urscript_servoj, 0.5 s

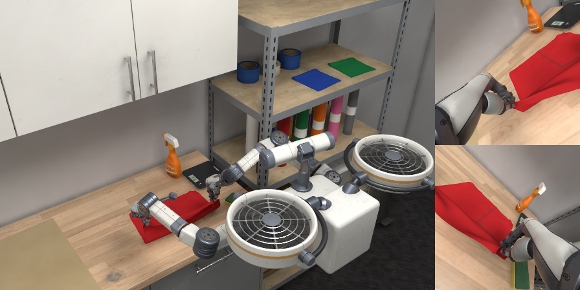R joints 115 -16 -89 89 75 -91 99, 356 194 1033, 5 1 -100, 99 11 5, 0, tips 14 37 125, 24 47 125, 6 48 126, -10 43 56, -22 42 51. L joints 46 105 -39 86 115 -62 -22, 386 497 1037, 5 -2 -100, -99 11 -5, 0, tips 14 -39 126, 24 -48 125, 6 -48 126, -10 -43 56, -22 -42 51. Torso joints 529. Camera -921 1076 2326, 68 -48 -55, -58 -81 0
servoj([2.0155, -0.2832, -1.5536, 1.5497, 1.3085, -1.5826, 1.7339]) # right
rq_move(255) # right
set_thumb([0.014, 0.037, 0.125]) # right
set_index([0.024, 0.047, 0.125]) # right
set_middle([0.006, 0.048, 0.126]) # right
set_ring([-0.010, 0.043, 0.056]) # right
set_little([-0.022, 0.042, 0.051]) # right
servoj([0.8083, 1.8309, -0.6723, 1.4992, 2.0036, -1.0815, -0.3911]) # left
rq_move(255) # left
set_thumb([0.014, -0.039, 0.126]) # left
set_index([0.024, -0.048, 0.125]) # left
set_middle([0.006, -0.048, 0.126]) # left
set_ring([-0.010, -0.043, 0.056]) # left
set_little([-0.022, -0.042, 0.051]) # left
set_torso([0.529])

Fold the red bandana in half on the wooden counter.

servoj([1.9014, -0.2441, -1.6201, 1.4033, 1.1419, -1.5338, 1.6277]) # right
set_thumb([0.019, 0.070, 0.110]) # right
set_index([0.019, 0.032, 0.118]) # right
set_middle([0.005, 0.034, 0.117]) # right
servoj([0.7508, 1.4438, -0.3589, 1.3653, 1.6050, -1.1787, -0.2739]) # left
set_thumb([0.019, -0.073, 0.109]) # left
set_index([0.019, -0.034, 0.119]) # left
set_middle([0.004, -0.032, 0.117]) # left
set_ring([-0.011, -0.044, 0.055]) # left
set_torso([0.531])
